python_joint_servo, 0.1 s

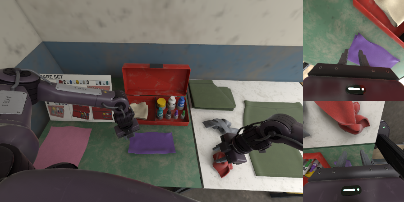R joints 81 60 -109 109 -58 -1 31, 390 -212 127, -6 24 -97, -97 -26 0, 42. L joints 74 52 -110 108 -61 -20 6, 374 222 75, 1 0 -100, 68 -73 0, 32. Torso joints 853. Base. Head 17 52. Camera 127 21 757, 59 18 -79, 30 -96 0
right.servo_j([1.416, 1.050, -1.907, 1.908, -1.008, -0.010, 0.541])
right.gripper.move(0.042)
left.servo_j([1.291, 0.914, -1.923, 1.888, -1.063, -0.343, 0.101])
left.gripper.move(0.032)
torso.move(0.853)
base.move(0.000, 0.000, 0.000)
head.move(0.300, 0.902)

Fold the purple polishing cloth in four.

right.servo_j([1.415, 1.050, -1.906, 1.902, -1.010, 0.001, 0.537])
right.gripper.move(0.047)
left.servo_j([1.298, 0.910, -1.937, 1.898, -1.057, -0.346, -0.010])
left.gripper.move(0.034)
head.move(0.301, 0.902)
